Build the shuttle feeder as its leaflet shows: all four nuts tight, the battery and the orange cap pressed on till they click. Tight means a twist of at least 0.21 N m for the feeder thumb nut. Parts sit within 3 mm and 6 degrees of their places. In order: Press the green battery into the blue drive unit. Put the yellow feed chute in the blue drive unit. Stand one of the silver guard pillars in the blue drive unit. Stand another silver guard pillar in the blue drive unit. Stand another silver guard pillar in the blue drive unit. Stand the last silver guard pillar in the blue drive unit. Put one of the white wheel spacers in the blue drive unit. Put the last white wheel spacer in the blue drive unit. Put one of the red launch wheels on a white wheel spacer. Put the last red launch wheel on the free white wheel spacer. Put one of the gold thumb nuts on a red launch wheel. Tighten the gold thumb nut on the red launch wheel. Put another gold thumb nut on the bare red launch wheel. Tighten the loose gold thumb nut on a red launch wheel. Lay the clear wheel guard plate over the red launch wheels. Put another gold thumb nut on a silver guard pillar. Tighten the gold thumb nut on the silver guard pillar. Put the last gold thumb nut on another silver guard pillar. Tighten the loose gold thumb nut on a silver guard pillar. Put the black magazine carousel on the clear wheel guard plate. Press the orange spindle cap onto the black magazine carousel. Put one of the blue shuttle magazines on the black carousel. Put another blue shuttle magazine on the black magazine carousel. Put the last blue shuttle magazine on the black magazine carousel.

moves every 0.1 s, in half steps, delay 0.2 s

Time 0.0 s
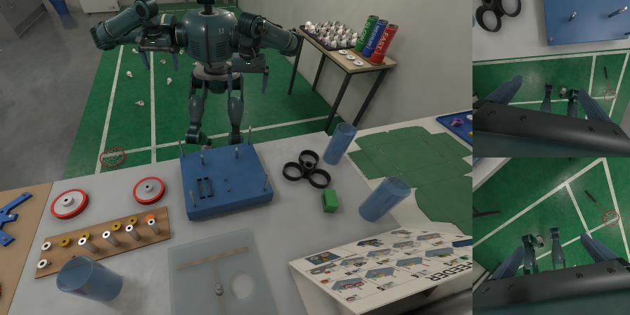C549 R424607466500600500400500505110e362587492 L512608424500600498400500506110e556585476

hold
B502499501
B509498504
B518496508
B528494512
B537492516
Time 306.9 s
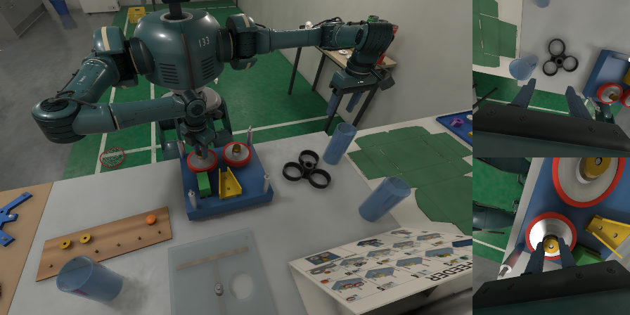C549 R471641376500600500578500437027e404576343 L583602386501600499403500475060e587570456

hold
hold
R502500502502500500515
hold
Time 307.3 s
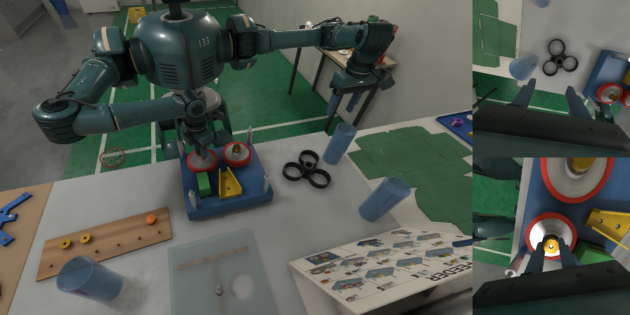C549 R471641376500600500572500430027e404576343 L583602386501600498403500475060e587570456

hold
hold
R500500500500492500500
R500500500498456500500
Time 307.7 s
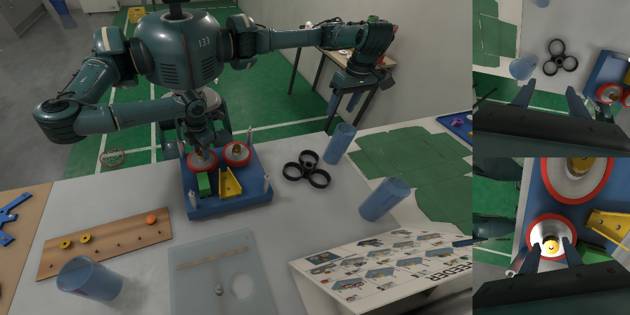C549 R471641376500600501571501430042e404576343 L583602386500600498403500475060e587570456

R500500500500416500500
R500500500500396500500
R502500498500394500500
R500500500500392500500
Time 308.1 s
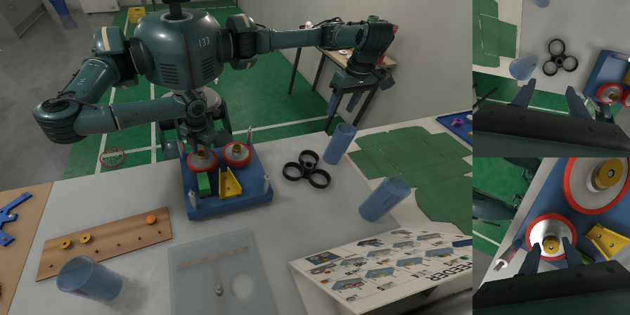C549 R471641376499600501593501464042e404576343 L583602386500600498403500475060e587570456

R500498500500392500500e500490500
R500500500500392500500e500490500
R500500500500392500500e500494500
R500500500500392500500e500496500
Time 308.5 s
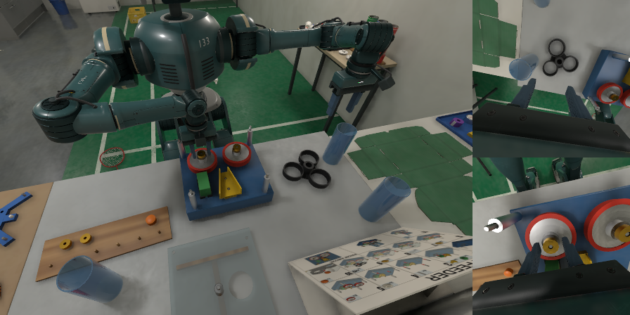C549 R471641376499600500592501539042e405575343 L583602386500600498403500475060e587570456

R500498500500392500500
R500500500500392500500
R500500498500392500500
R500502498500392500500
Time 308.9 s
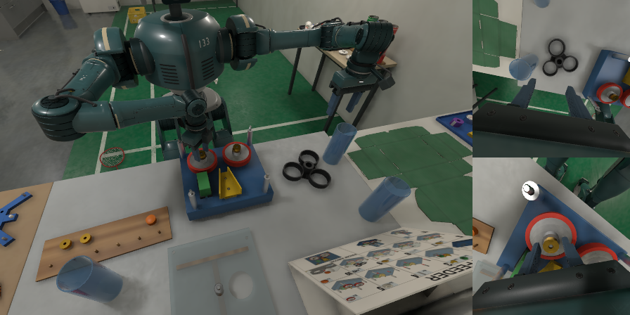C549 R471641375499600500546501589042e405574343 L583601386500600498403500475060e587570456

R500502500500392500500
R500500500500392500500
R500500500502392500500
R500498500500392500500e498492500
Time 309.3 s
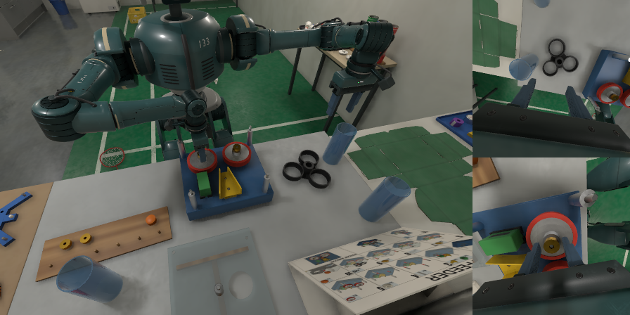C549 R471641375500600499461501592042e405574343 L583602386500600498403500475060e587570456

R500500500500392500500e500490500
R500500502500392500500
R500500500500392500500
R500500500500394500500
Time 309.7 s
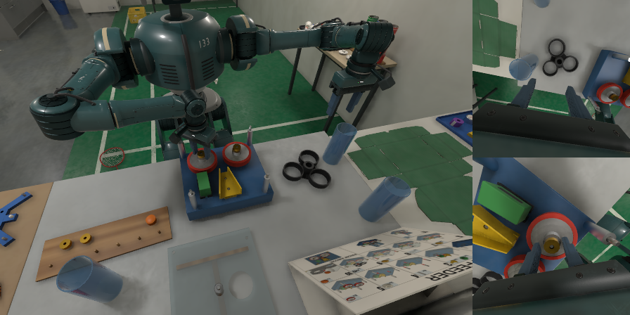C549 R471641375500600499411501546042e404573343 L583602386500600498403500475060e587571456

R500500500500394500500
R500500500500392500500
R500500498500392500500
R500500498500392500500
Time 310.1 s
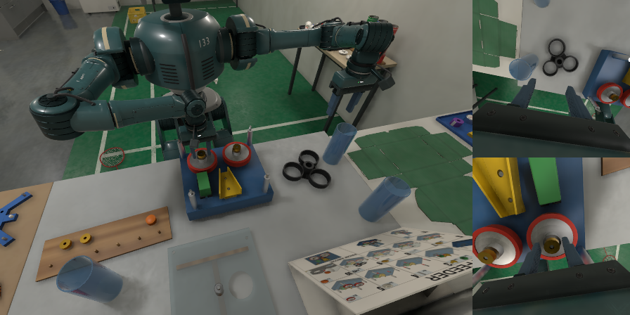C549 R471641375501600500408501462042e404573343 L583602386500600498403500475060e587570456

R500500500500392500500
R500500502500392500500
R500500500500396500500e504492502
R500500500498414500500
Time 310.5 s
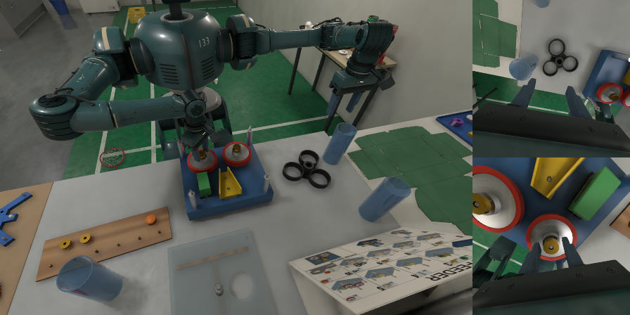C549 R471641375501600501462501408042e404573343 L583602386500600498403500475060e587570456

R500500498498436500500
R500500500500460500500
R500500500500478500500
R500500500
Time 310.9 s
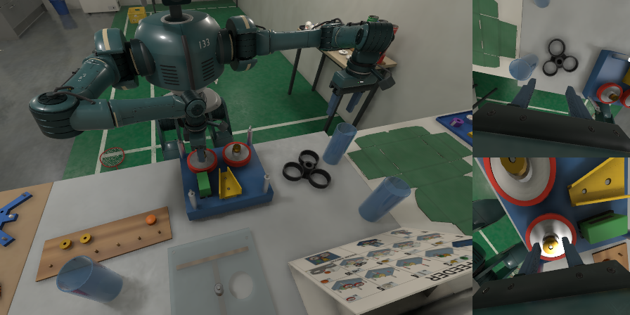C549 R471641375501600500517500402042e405572343 L583601386500600498403500475060e587571456

hold
hold
R500500500500500500460
R500500500500500500460
R500500500500500500462
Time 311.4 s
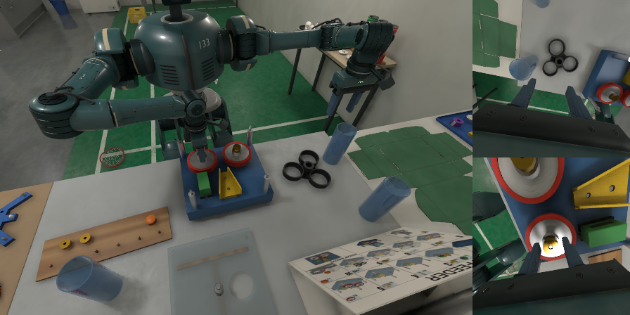C549 R471641376501600500523500403042e404572343 L583602386500600498403500475060e587571456

hold
hold
hold
hold
hold
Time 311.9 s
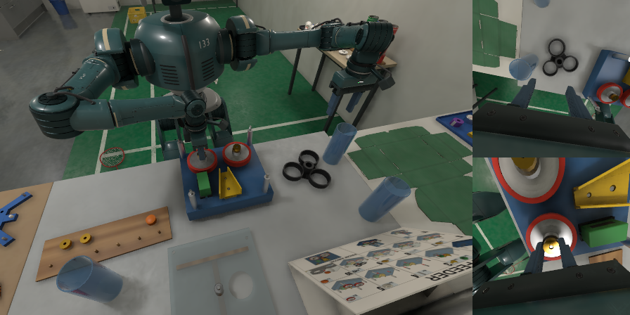C549 R471641376501600501524500403028e405572343 L583602386500600498403500475060e587571456

R500500498500524500500
R500502498500550500500
R500502498500574500500
R500502500500590500500
R500502500500598500500
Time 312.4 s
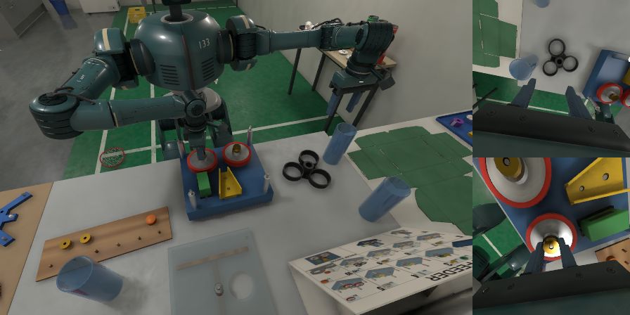C549 R471641376501600500501500400028e404573343 L583601386500600498403500475060e587571456

R500500500500598500500e500496500
R500500500500600500500e500496500
R500500500500600500500e500498500
R500500500500598500500e500502500
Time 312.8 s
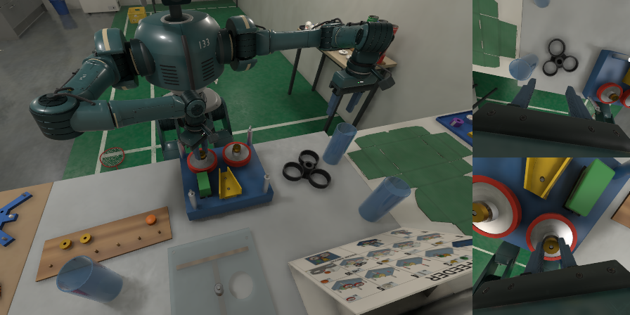C549 R471641375501600500436500423028e404573343 L583602386500600498403500475060e587571456

R500502500500598500500e502502500
R502500500500598500500e502502500
R502500500500598500500e502500500
R502500500500598500500
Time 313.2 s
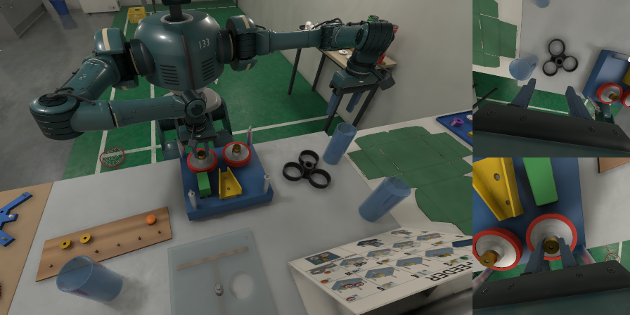C549 R471641375500600499401500484028e404573343 L583601386500600498403500475060e587571456

R502500502500600500500
R502500502500598500500
R502500502500598500500
R504500500500598498500
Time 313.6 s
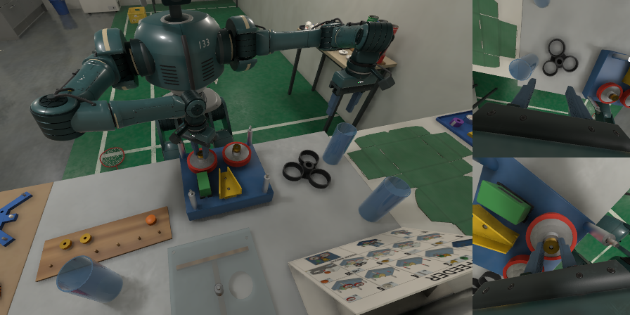C549 R471641375500600499415500553028e404574343 L583601386501600498403500475060e587571456

R504500500500600498500e500498500
R502500498500600500500
R500500500500600500500
R500500500500600500500
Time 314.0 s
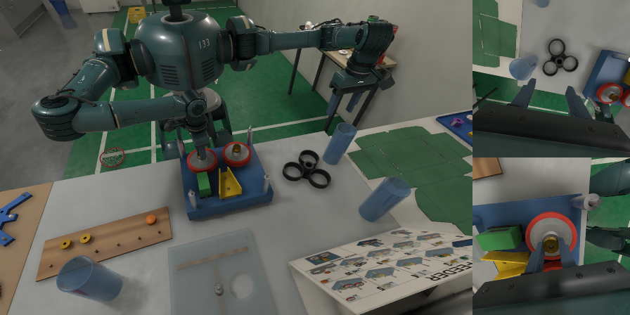C549 R471641375499600499470500595027e405574343 L583602386501600498403500475060e587571456

R500500500500602500500
R500500500500602500500
R498500500500600500500
R498500502500600500500
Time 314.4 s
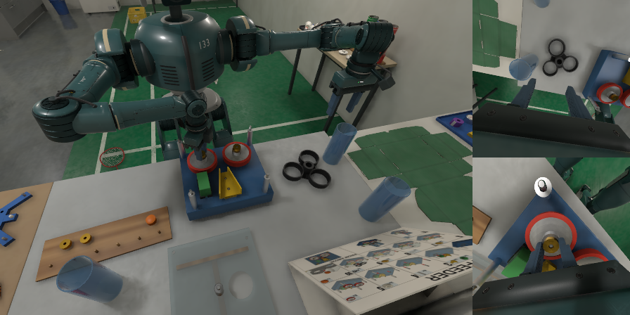C549 R471641375499600500531500595030e405575343 L583602386500600498403500475060e587571456

R500502502500602500500e502496500
R502502502500602500500
R502502502500600500500
R502500502500600500500
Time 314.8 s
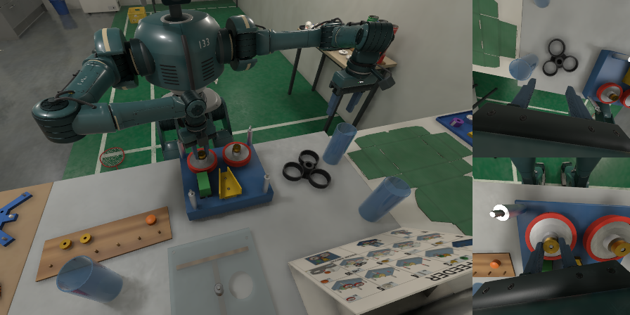C549 R471641375500600500590500544030e404575343 L583601386501600498403500475060e587571456

R502500500500598500500
R502500500500586500500
R502500500500568500500
R500500500500546500500
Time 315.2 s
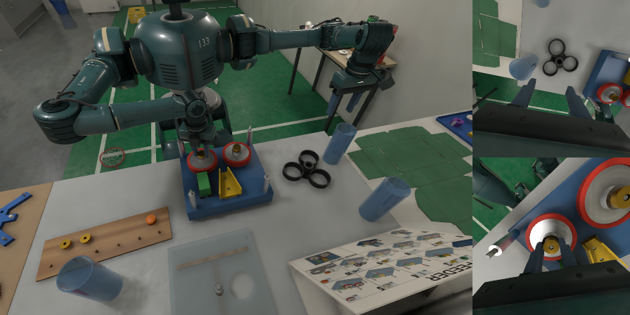C549 R471641376500600501599501484030e404576343 L583602386501600499403500475060e587570456

R500500498500530500500
hold
R500500500500504500500
hold
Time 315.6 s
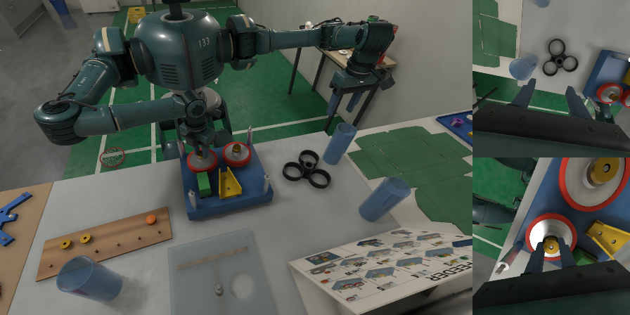C549 R471641376500600501586501449027e404577343 L583602386500600498403500475060e587570456

hold
R502500500500512500500e502490500
R502498500500524500500e502494500
R502498498500532500500e500498500
R502500498500532500500
